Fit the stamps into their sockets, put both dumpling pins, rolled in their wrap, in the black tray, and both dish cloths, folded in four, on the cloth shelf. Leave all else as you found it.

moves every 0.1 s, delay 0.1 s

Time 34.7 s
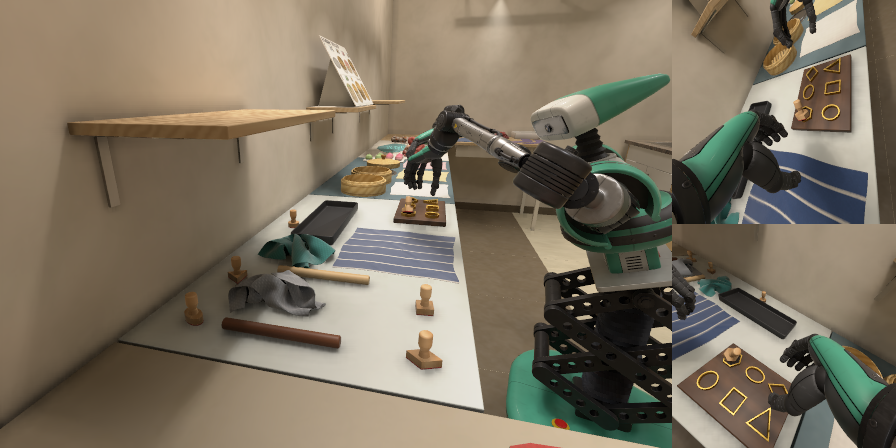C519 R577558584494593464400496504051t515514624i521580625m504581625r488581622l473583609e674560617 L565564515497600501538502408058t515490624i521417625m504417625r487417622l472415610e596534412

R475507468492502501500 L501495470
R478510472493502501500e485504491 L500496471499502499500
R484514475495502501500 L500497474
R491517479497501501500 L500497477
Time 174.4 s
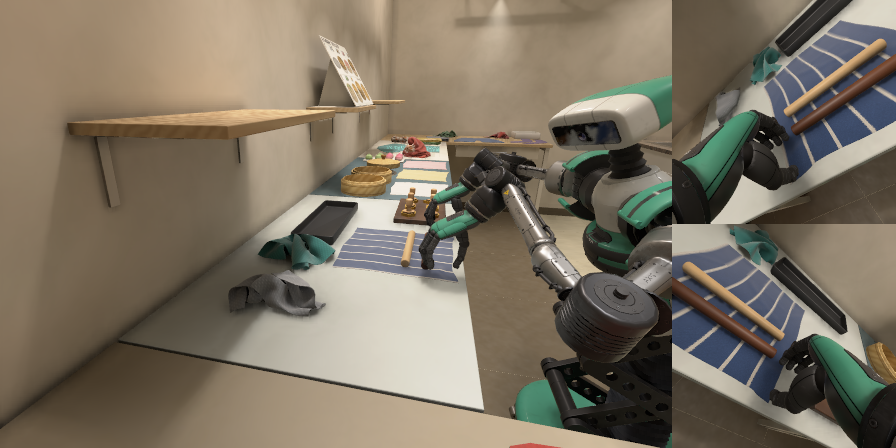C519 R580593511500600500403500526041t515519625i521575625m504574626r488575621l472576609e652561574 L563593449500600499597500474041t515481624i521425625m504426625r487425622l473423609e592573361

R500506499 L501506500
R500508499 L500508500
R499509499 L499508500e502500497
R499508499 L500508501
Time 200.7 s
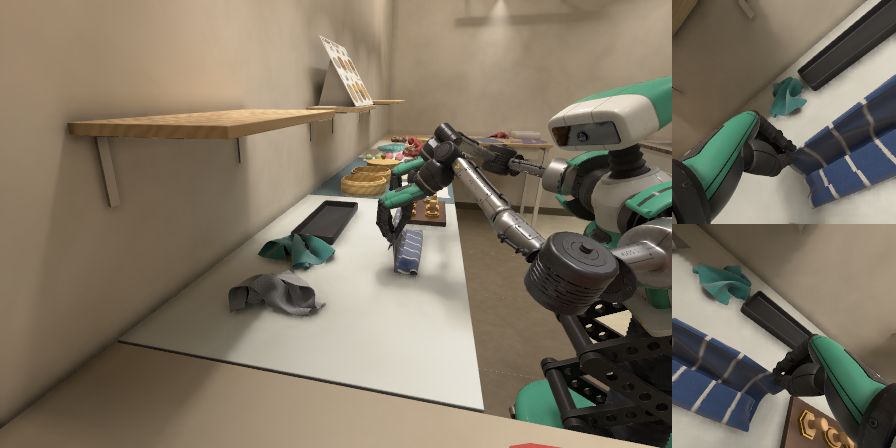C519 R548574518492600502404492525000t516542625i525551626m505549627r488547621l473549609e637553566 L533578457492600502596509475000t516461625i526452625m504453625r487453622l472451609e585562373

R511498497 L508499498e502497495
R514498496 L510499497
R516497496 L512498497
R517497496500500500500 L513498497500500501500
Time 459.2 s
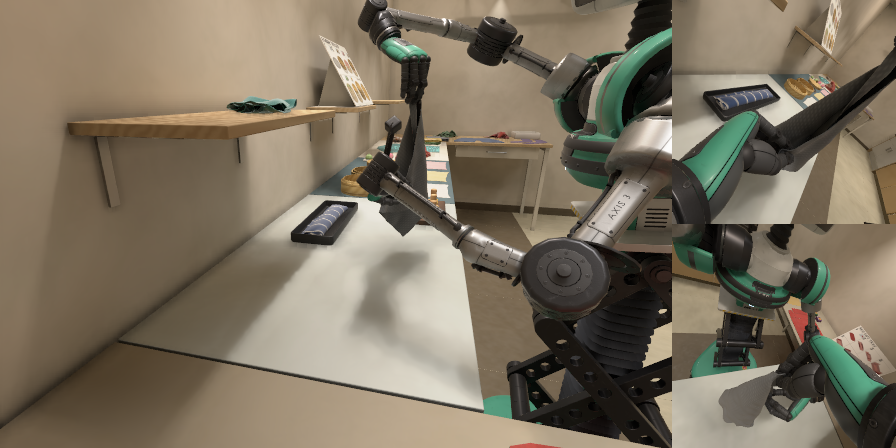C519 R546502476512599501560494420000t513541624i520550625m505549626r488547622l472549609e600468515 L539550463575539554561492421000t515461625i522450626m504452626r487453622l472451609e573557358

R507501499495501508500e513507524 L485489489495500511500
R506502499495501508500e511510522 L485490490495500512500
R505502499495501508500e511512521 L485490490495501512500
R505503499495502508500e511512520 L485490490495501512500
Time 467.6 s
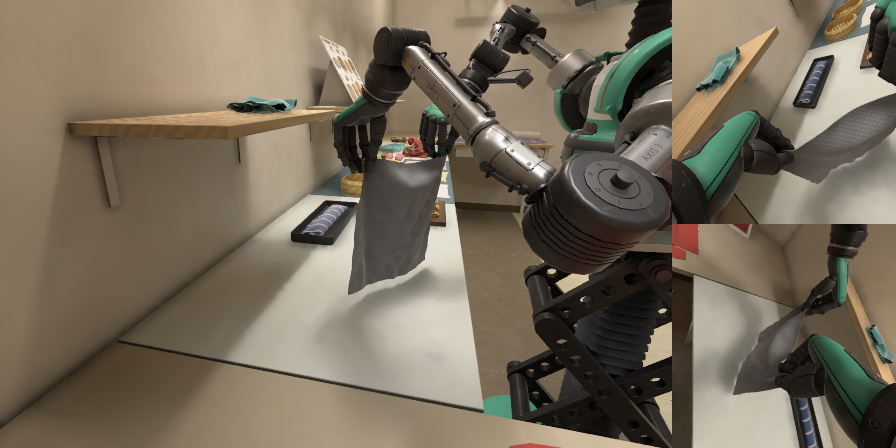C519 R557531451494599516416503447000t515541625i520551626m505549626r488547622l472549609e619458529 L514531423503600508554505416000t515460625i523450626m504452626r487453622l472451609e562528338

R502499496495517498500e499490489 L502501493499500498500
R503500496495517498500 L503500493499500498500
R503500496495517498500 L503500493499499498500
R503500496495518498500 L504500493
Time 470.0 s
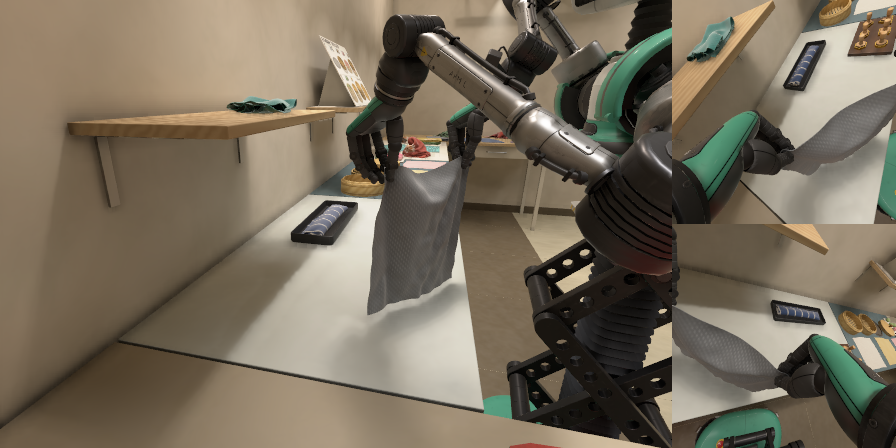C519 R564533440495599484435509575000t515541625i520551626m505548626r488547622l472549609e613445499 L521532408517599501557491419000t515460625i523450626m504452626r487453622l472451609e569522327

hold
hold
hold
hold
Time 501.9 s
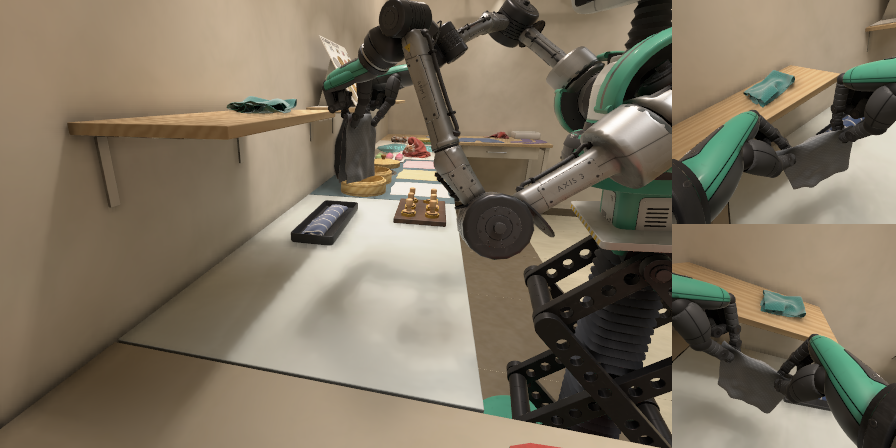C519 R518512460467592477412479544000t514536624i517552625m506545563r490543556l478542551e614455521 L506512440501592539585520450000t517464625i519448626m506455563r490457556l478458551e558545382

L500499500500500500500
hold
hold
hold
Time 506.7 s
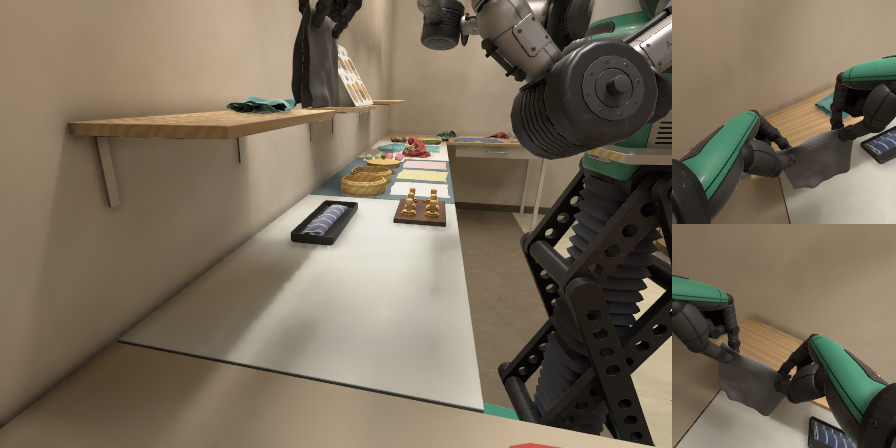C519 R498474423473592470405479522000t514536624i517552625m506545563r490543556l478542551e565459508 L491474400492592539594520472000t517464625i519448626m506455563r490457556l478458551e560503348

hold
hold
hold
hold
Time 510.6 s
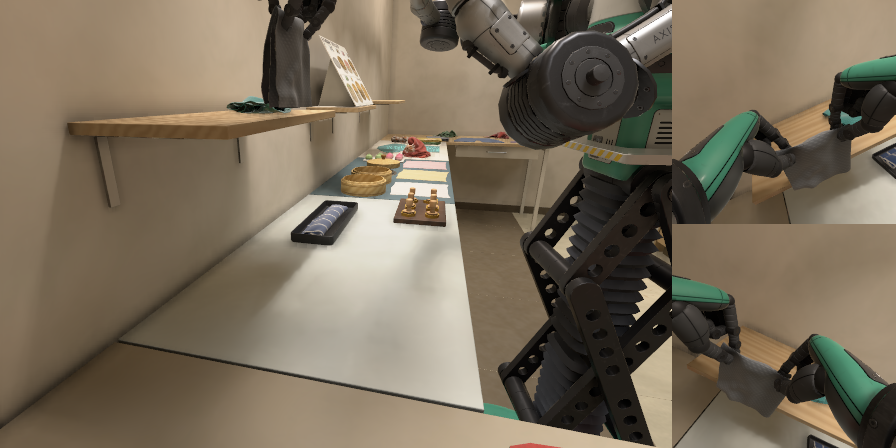C519 R485474426467590472406472521000t514536624i517552625m506545563r490543556l478542551e565460506 L478474403486590540592527472000t517464625i519448626m506455563r490457556l478458551e557500351

R480499507501500504500e499497498 L479500505501499504500
R479499507501500504500 L479499505501499504500
R478499506501500504500 L478499505501500504500
R478500506501500504500 L478500505501500504500
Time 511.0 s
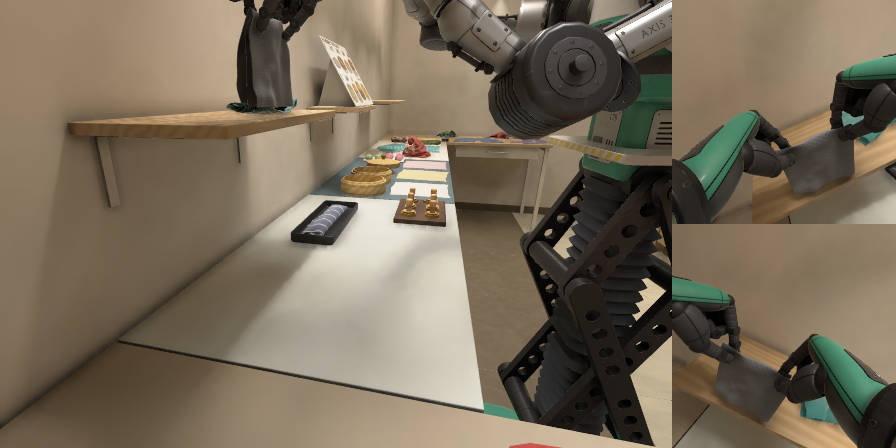C519 R475474429462589473408467521000t514536624i517552625m506545563r490543556l478542551e564460505 L468474406481589542591532472000t517463625i519448626m506455563r490457556l478458551e555498355

R478501507500500504500 L478501505501500504500
R478501508500500503500 L479501505501500504500
R478501508501500503500 L478501506501499504500
R478501507501500503500 L477501506501499503500
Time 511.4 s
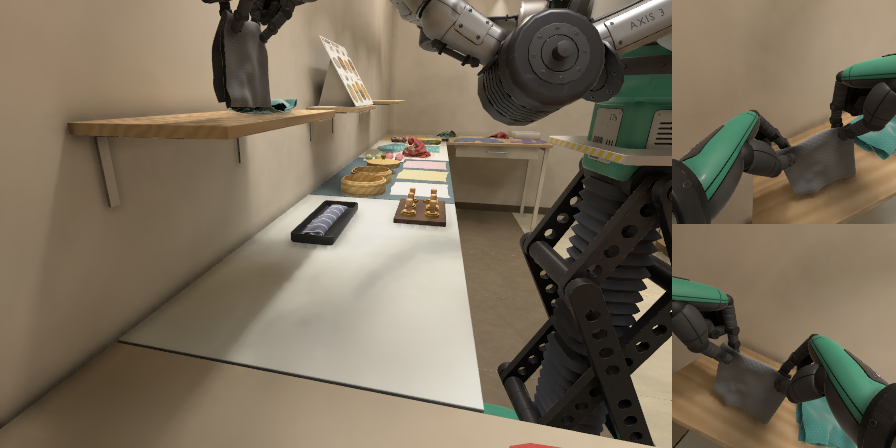C519 R465474431458587474410462520000t514536624i517552625m506545563r490543556l478542551e563461502 L459474408477587543589537472000t517463625i519448626m506455563r490457556l478458551e553494358

R478501506500500503500 L478501506501500503500
R478501506500500503500 L479501505
R478501506e497497488 L479502505500499502500e495485505
R477501506501500502500 L478501505500499503500e494482502
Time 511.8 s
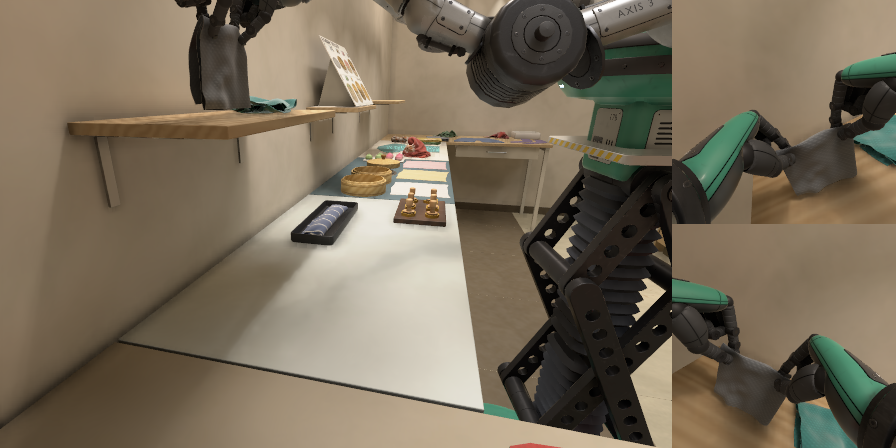C519 R455475434455586475411459519000t514536624i517552625m506545563r490543556l478542551e561462498 L449475411474586544587541473000t517463625i519448626m506455563r490457556l478458551e550489362

R478500505501500503500 L478501505501500503500
R479502505500501503500 L479501505501500503500
R479502506500501503500 L479500506
R480502506 L479501506501499502500
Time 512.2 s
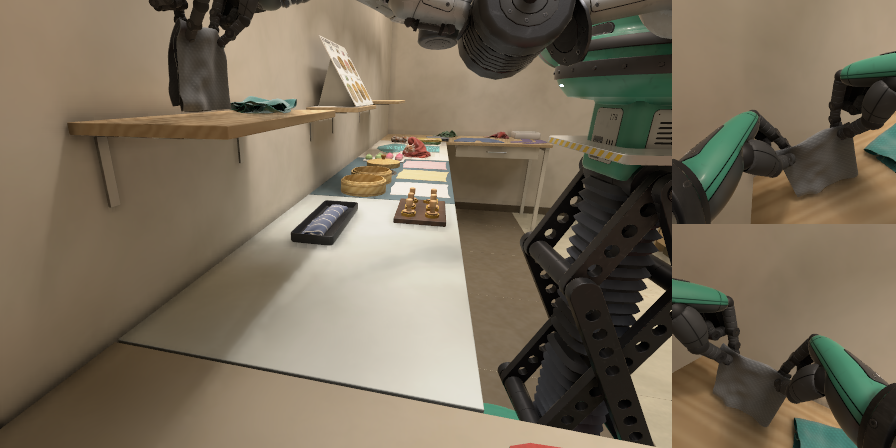C519 R445475436452584475412456519000t514536624i517552625m506545563r490543556l478542551e560461491 L439476413471585544586544473000t517463625i519448626m506455563r490457556l478458551e547480365

R483501505500500502500 L482502505501499502500
R487499503500500502500 L486502503500500502500
R492499502 L491500502500500502500
R495499501 L495499501
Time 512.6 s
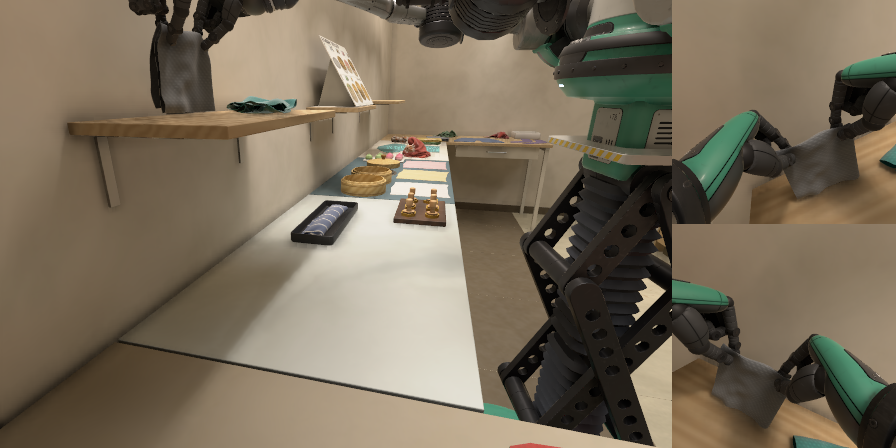C519 R437476439450583476413454519000t514536624i517552625m506545563r490543556l478542551e559461483 L431477415469584545585546473000t517463625i519448626m506455563r490457556l478458551e546469371

hold
hold
R500499501500500501500
hold
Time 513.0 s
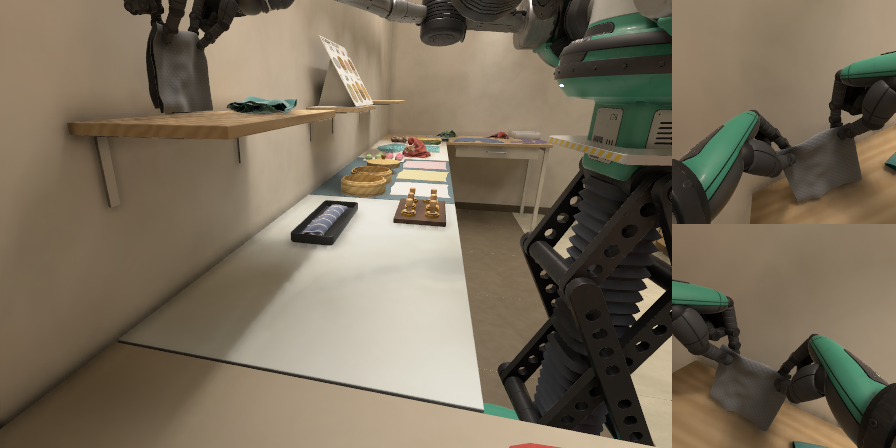C519 R436476439450583476414454519000t514536624i517552625m506545563r490543556l478542551e559460480 L429476416468583545584547474000t517463625i519448626m506455563r490457556l478458551e546465373

hold
hold
hold
hold
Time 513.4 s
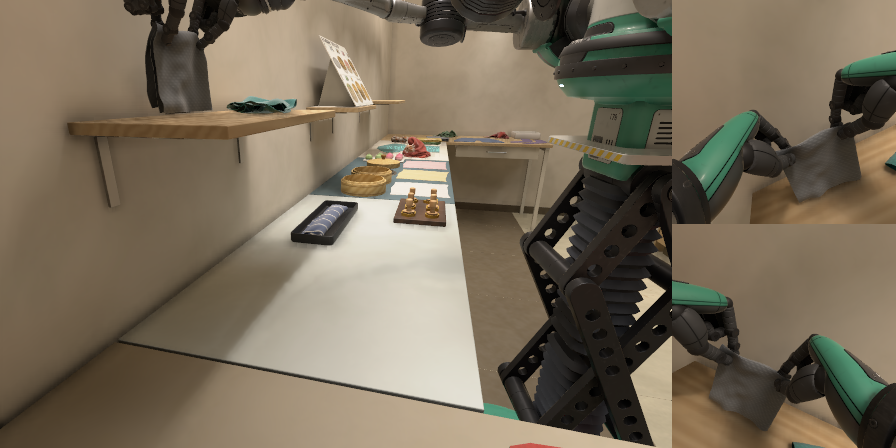C519 R436476439449583476414453519000t514536624i517552625m506545563r490543556l478542551e559460481 L429476416468583545584547474000t517463625i519448626m506455563r490457556l478458551e546465373

hold
hold
hold
hold
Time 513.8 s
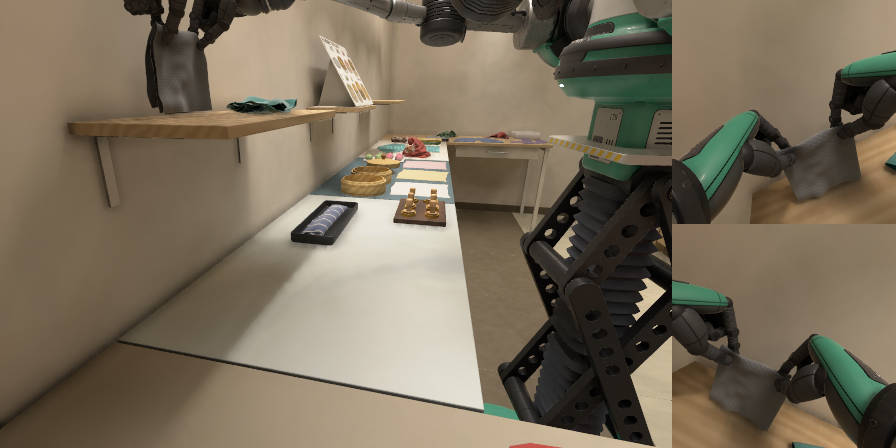C519 R436476439449583476414453519000t514536624i517552625m506545563r490543556l478542551e559460481 L429476416468583545584547474000t517463625i519448626m506455563r490457556l478458551e546465373

hold
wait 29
R502500500 L501500500
R503501499 L502501499
R504504499 L504503499
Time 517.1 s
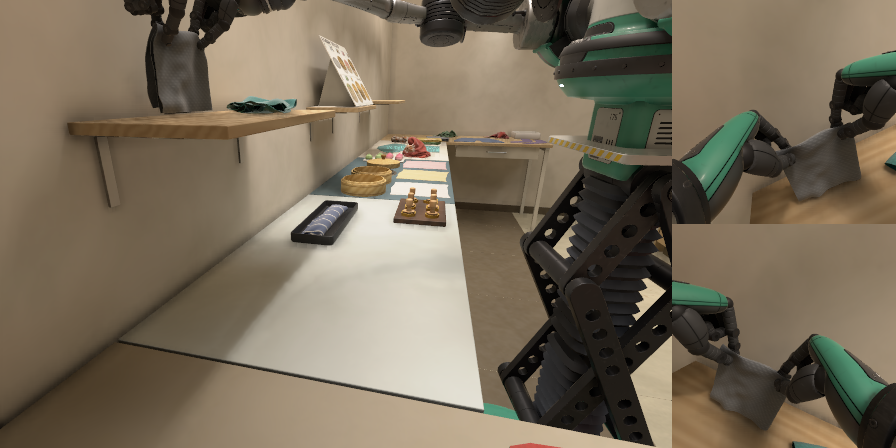C519 R436476439449583476414453519000t514536624i517552625m506545563r490543556l478542551e559461481 L430477416468583545584547474000t517463625i519448626m506455563r490457556l478458551e546466373

R506506499 L506505498
R509507499 L508507498
R511507498 L510507497
R512507498500500499500 L512507497
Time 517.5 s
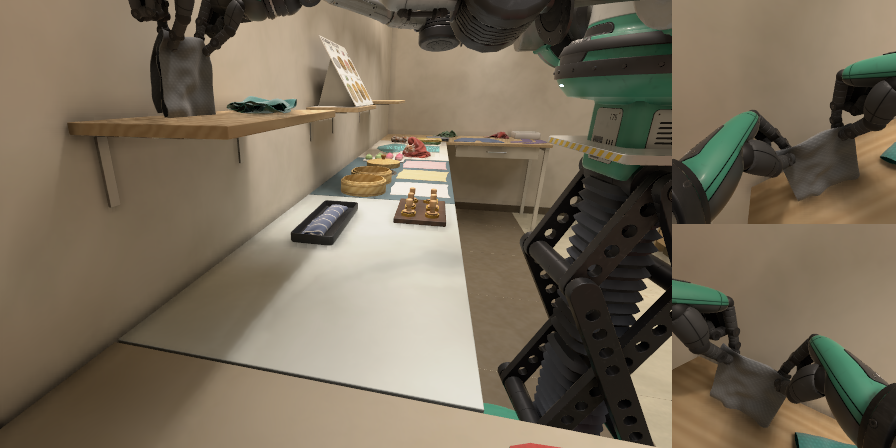C519 R439479438449583476414453519000t514536624i517552625m506545563r490543556l478542551e559463485 L432479415468583545584547474000t517463625i519447626m506455563r490457556l478458551e546474370

R512507498e502502513 L513507497500500499500
R513507497500500499500e502501513 L513506497
R513507497 L512506497500500499500
R513509497500500499500 L512507496e505514487
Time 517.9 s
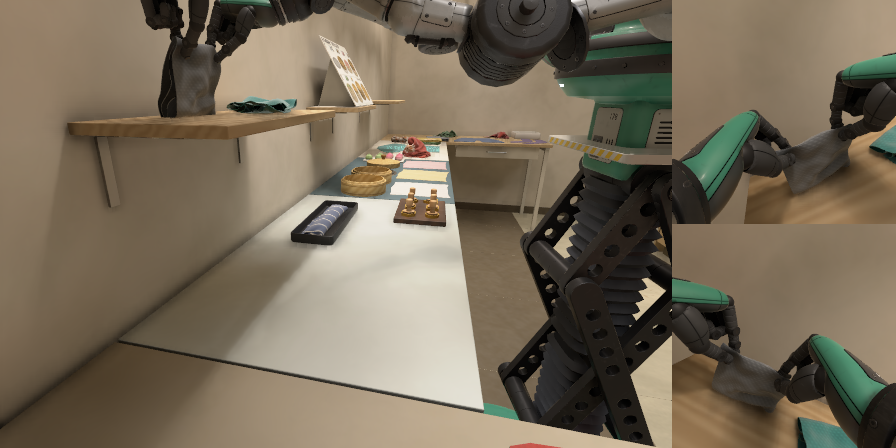C519 R445482437450583476414454519000t514536624i517552625m506545563r490543556l478542551e560464491 L438482414468584545585546474000t517463625i519448626m506455563r490457556l478458551e548484366

R512509496 L512506495500500499500e505512486
R511509496500500499500 L512508495
R511510497 L511510496500501499500
R510508498499500499500 L511510496
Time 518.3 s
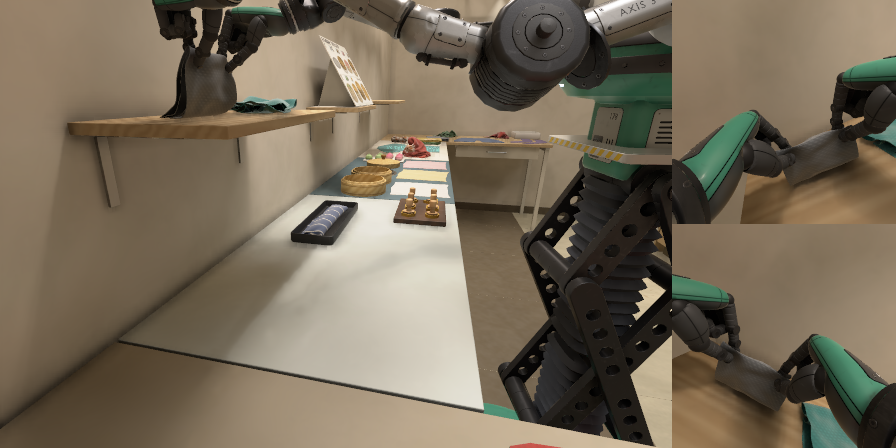C519 R450486435451584476413454520000t514536624i517552625m506545563r490543556l478542551e561466496 L443486412469584544586545474000t517463625i519448626m506455563r490457556l478458551e551490361

R510508498 L511510497500500499500
R510508498500499499500 L511510497
R511509497 L511509497
R511509497500500499500 L510510497499500499500
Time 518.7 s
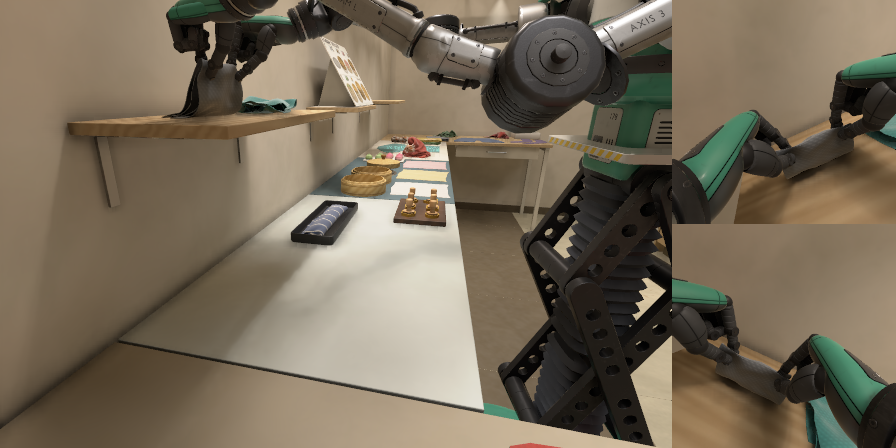C519 R454490434452584475413456519000t514536624i517552625m506545563r490543556l478542551e562469499 L448490411470584544586544474000t517463625i519447626m506455563r490457556l478458551e554496358

R510509497 L509510497
R509510498500500499500 L509510497500501499500
R509512498 L509509497
R509511498500500499500 L510510497500500499500
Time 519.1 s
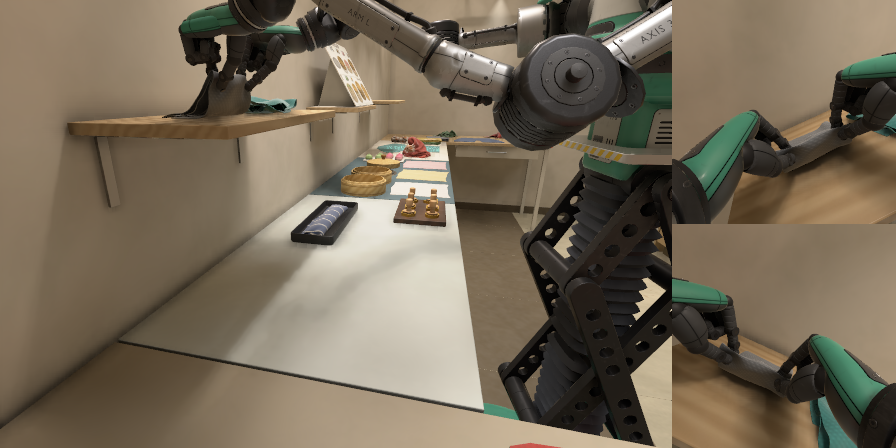C519 R458495433453585475412457520000t514536624i517552625m506545563r490543556l478542551e563471501 L452495410471585544586543473000t517463625i519448626m506455563r490457556l478458551e557501355

R509510498 L510511497
R509511499 L510511497
R509511499 L510510497
R508510498 L508508497
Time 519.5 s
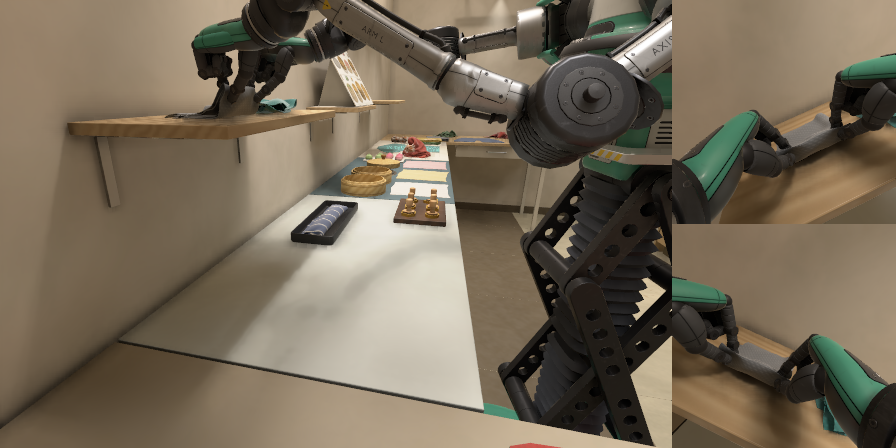C519 R462500432453585475412457520000t514536624i517552625m506545563r490543556l478542551e564474503 L456500409471585544587543474000t517463625i519447626m506455563r490457556l478458551e561505353

R506508498e501502502 L505507497
R504504499e501498503 L503505498
R503501500 L501502499
hold
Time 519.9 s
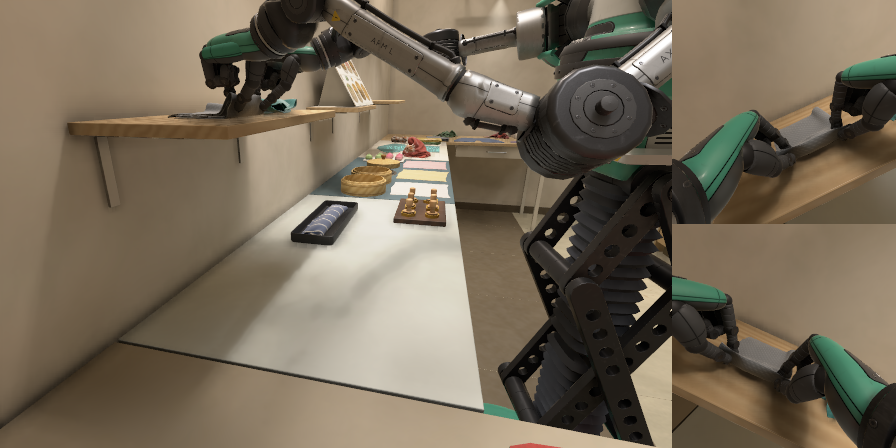C519 R465503431453585475412457520000t514536624i517552625m506545563r490543556l478542551e565476504 L458502408472585544587542474000t517463625i519448626m506455563r490457556l478458551e563508351

R500500501 L500500500
hold
R500500500
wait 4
R501500500 L501500500
R502500500500500501500 L502500499500500502500
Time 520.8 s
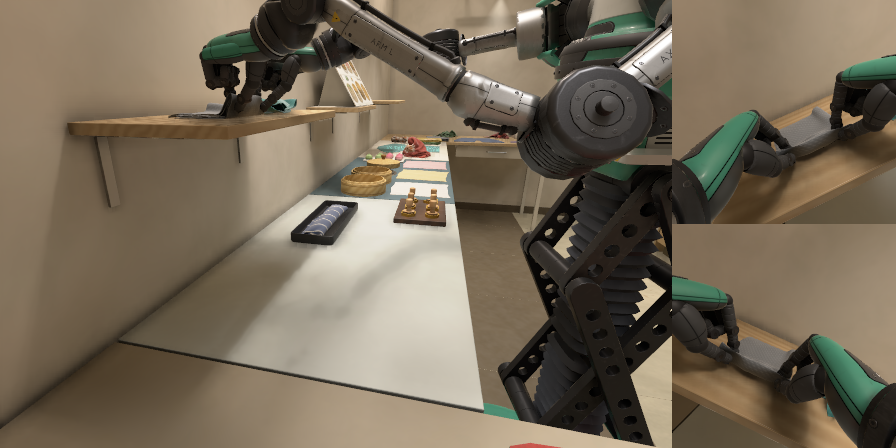C519 R465503431453585475412457520000t514536624i517552625m506545563r490543556l478542551e565476504 L458503408472585544587542474000t517463625i519448626m506455563r490457556l478458551e563508351

R504501500500500503500 L504501499501500503500
R505501500501500505500 L505501499501500504500
R505500499501500504500 L504501499501500504500
R504500499501500502500 L502501499501500503500
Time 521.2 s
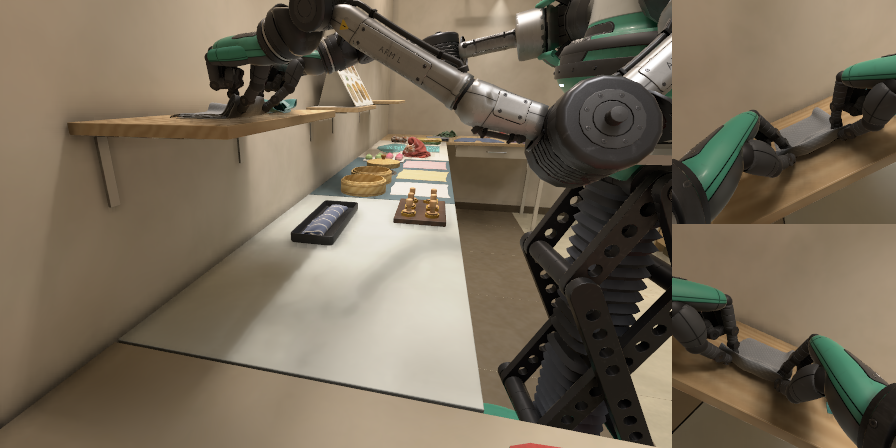C519 R466503431449583476414453519000t514536624i517552625m506545563r490543556l478542551e565477505 L460503408468583545584547474000t517463625i519447626m506455563r490457556l478458551e565510350

hold
L500500499
hold
hold
hold
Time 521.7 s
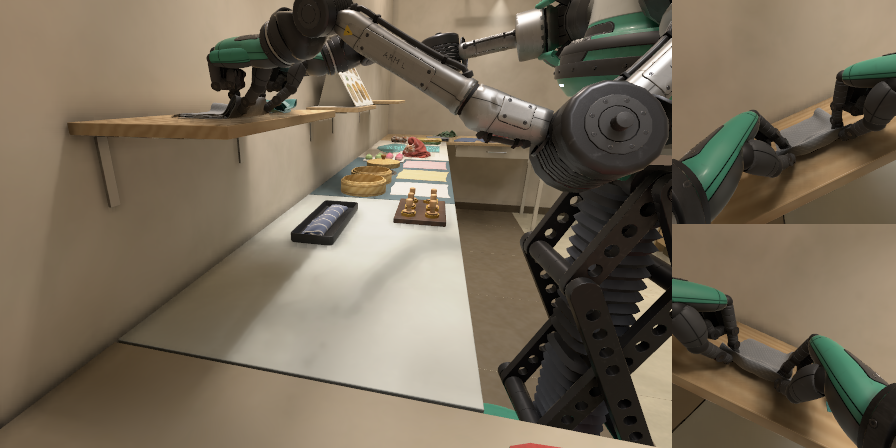C519 R467503431448582477415452519000t514536624i517552625m506545563r490543556l478542551e566477505 L460503407466582545584548474000t517463625i519447626m506455563r490457556l478458551e567512349

Rt502511497i502491497m500500501r500500501l500499501 Lt499489496i500511496m500500501r500500501l500500501
Rt501500499i500503500m500498504r500498504 Lt498500498i498498499m500501506r500500503l501502503
Rt500490500i498515500m500497508r500497508l501497505 Lt498510499i497485500m500501509r500502508l501503506
Rt500487500i498517500m500499508r500498505l501498505 Lt498513500i497482500m500499508r500502506l500502504
Rt500487500i498517499m500500504 Lt499513500i498484499m500500506r500501503l500501503
Rt500494500i499508500m500500502r500500502 Lt500506500i499493499m500500502r500500502l500500502
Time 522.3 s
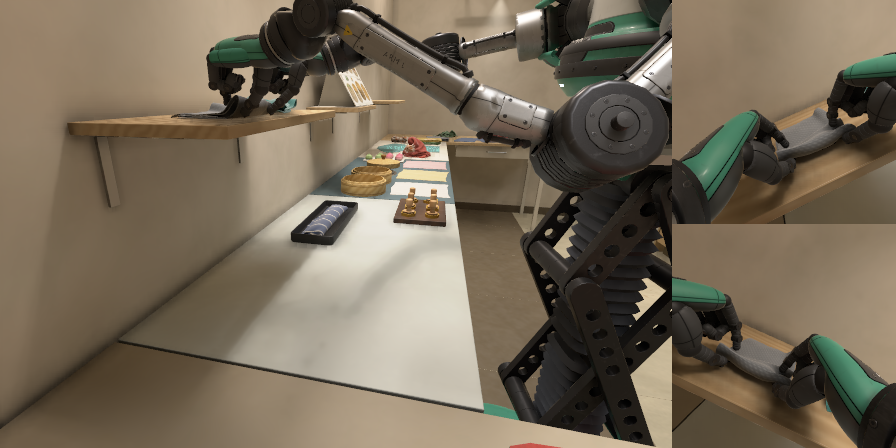C519 R467503431448582477415452519012t515527624i516566626m506543571r490540563l478539556e566477505 L460503407466582545584548475014t515473624i516433626m506455572r490459563l478461556e567512349

Ri500502500m500500502l500500502 Lt500503500m500501501r500500502
Rr500500502 Li500501500m500501501l501500502
Rt500498501r500500502 Lr500500502l501500502
Rm500501501l501500502
Rm500501501 Lt500502501
Rm500501501
Rt500497500
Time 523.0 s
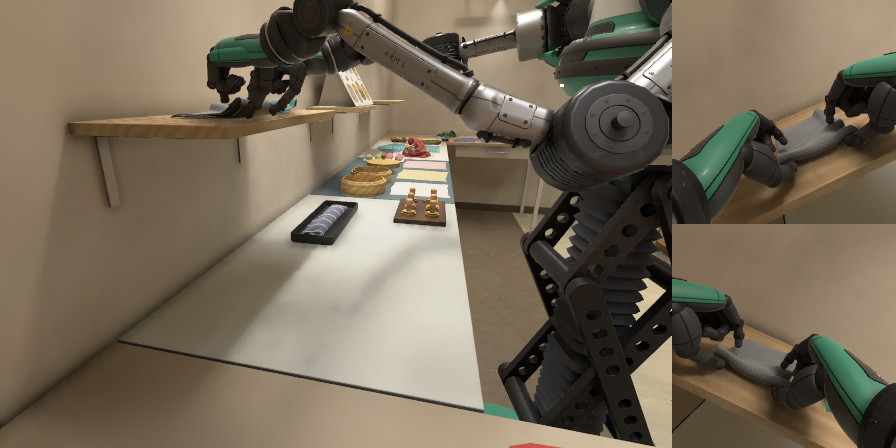C519 R467503431448582477415452519017t515525625i515570626m506543574r490540566l479539560e566477506 L460503407466582545584548474017t515475624i515430625m506457574r490459566l479461559e567511349

hold
Lt500503500
R501500500t500497500 L501500500
R502500499 L502500500
R505500499t500497500 L505500499
R509500498 L507499498500500499500
R512499497500500499500 L510499497
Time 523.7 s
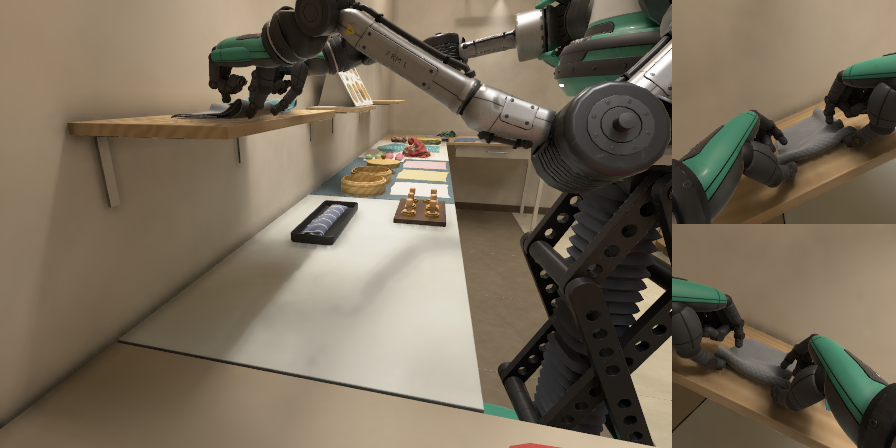C519 R468503431448582477414452519018t515524624i515570626m506544574r490540566l479539560e566478506 L461503407466582545584548474018t515476624i515430625m506457574r490459566l479461559e567512349

R513499496 L514498496499500499500
R514499495499500498500t499497501 L516498496499500498500t500501500
R515498496 L516498496t500499500
R515498496500500498500 L516498496500501498500
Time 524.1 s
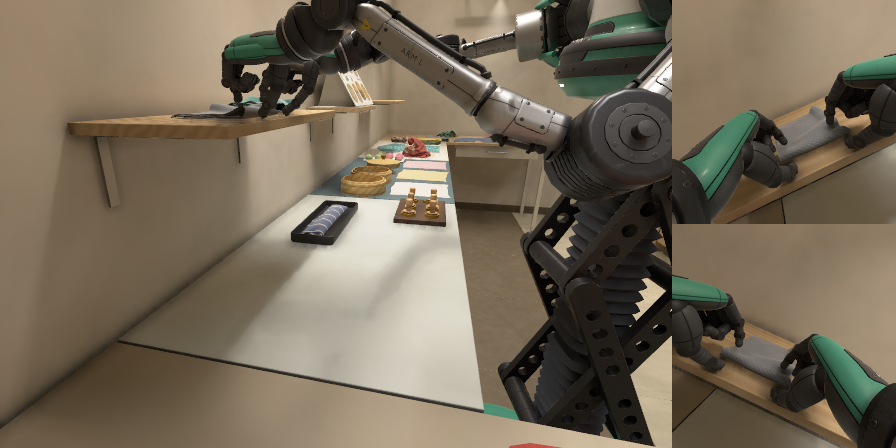C519 R473503429450583476414453519019t515523624i515570626m506544574r490540566l479539560e567478508 L467502406468584544585546474020t515478624i515430625m506457574r490459566l479461559e570514346

R515498496500500498500t500500501e501496504 L515497495500501498500
R516497497499500498500t500502500 L514497494499500497500
R516495498499500498500 L514496494
R516495499500500497500t500502499 L513494494499500498500
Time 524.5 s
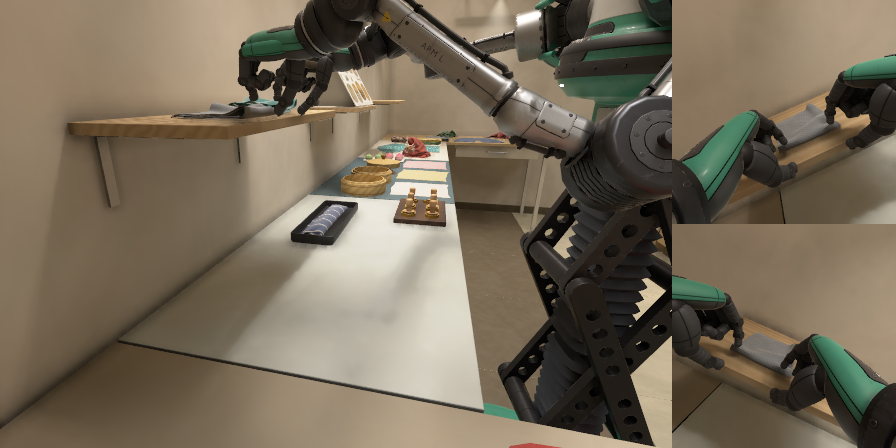C519 R480502428452584475413456520021t515521625i515570626m506544574r490540566l479539560e568477510 L473502403470585544586544474018t515477624i515430625m506457574r490459566l479461559e573515343

R516494501500500497500 L512494493499500497500
R516492501499499498500 L512493492
R515492501499499498500 L513493492500501498500
R515492502500500497500 L513493491500500497500
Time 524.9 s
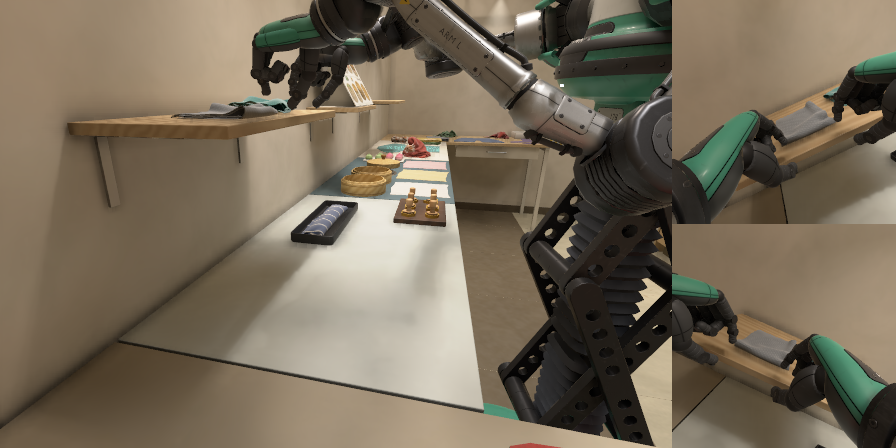C519 R487499428455585474411459520019t515523624i515570626m506544574r490540566l479539560e569477512 L479499400473586543587541473018t515477624i515430625m506457574r490459566l479461559e575515339

R514492502500500497500e502493506 L512492491499500497500
R514493502499500498500e503493507 L512493491499500497500
R515494504499500498500 L511493490499500497500
R515493505500500497500 L510493490
